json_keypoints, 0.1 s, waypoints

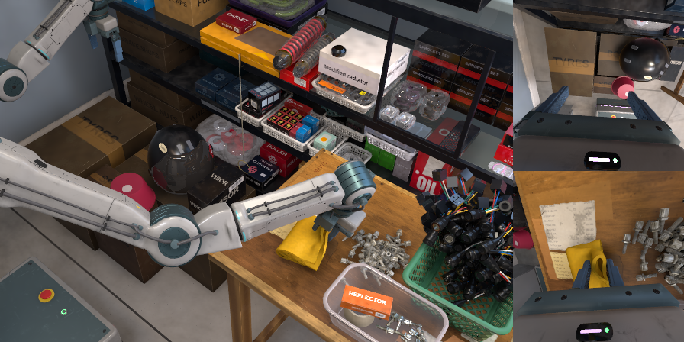R 592 -674 31, 5 28 -96, 6 -96 -27, 29. L 725 239 81, 0 0 -100, 0 -100 0, 110. Camera -96 -1052 977, 55 46 -70, 64 -77 -1
{"right": {"points": [585.1, -707.8, 146.4, 590.2, -651.2, 37.9, 593.0, -697.7, 24.6]}, "left": {"points": [725.0, 238.9, 201.2, 725.0, 174.1, 81.0, 725.0, 304.1, 81.4]}}

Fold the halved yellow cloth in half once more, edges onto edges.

{"right": {"points": [580.7, -714.5, 179.4, 585.8, -659.5, 70.1, 588.6, -706.3, 57.5]}, "left": {"points": [725.4, 238.7, 200.9, 725.5, 173.8, 80.9, 725.6, 303.8, 81.0]}}
